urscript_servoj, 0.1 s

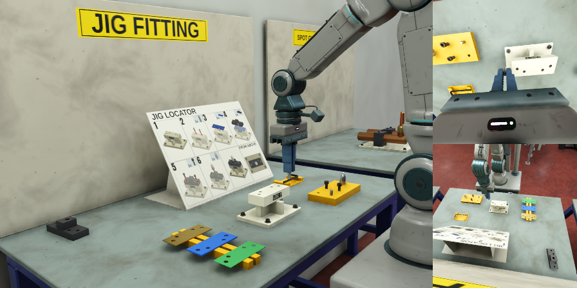R joints 4 1 2 127 -1 52 -2, 406 -12 115, 0 -1 -100, -1 100 -1, 6. Torso joints 395. Camera -159 858 376, 68 -71 -18, -73 -69 -4
servoj([0.0686, 0.0249, 0.0391, 2.2087, -0.0096, 0.9069, -0.0323])
rq_move(240)
set_torso([0.395])

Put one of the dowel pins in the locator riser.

servoj([-0.0179, 0.0466, 0.1131, 2.1474, -0.0070, 0.9472, 0.1261])
rq_move(254)
